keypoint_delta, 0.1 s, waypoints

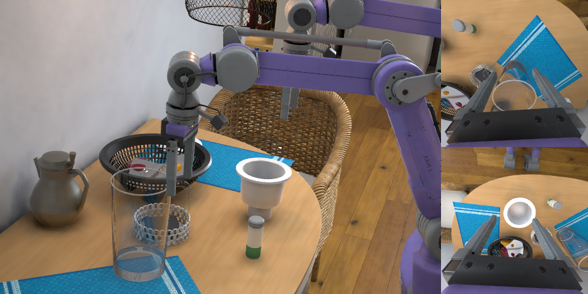R 214 636 1691, 0 100 0, -35 0 -94, 80. L -38 689 1367, 0 100 0, -34 0 -94, 80. Camera 1680, 3 41 91, 100 -7 0

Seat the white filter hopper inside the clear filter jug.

R505500508500500499500500499 L505499504499501501501501500
